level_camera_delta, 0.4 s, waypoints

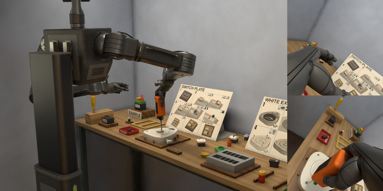R 78 436 1928, 0 100 -3, -43 3 90, 36, tips 16 18 105, 17 67 107, 3 66 105, -10 65 102, -23 66 92. L -105 358 2020, 96 25 9, 7 7 -99, 70, tips 12 2 104, 20 -81 105, 5 -81 105, -8 -34 55, -18 -33 50. Base. Camera 669, -1 20 98, 100 3 0

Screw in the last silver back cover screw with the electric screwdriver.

R503482506500505500485t496531488i501494499m501480492r501496500l500500500 L500500500500500500501t500500500i500500500m500500500r500500499l500500500 B500500500
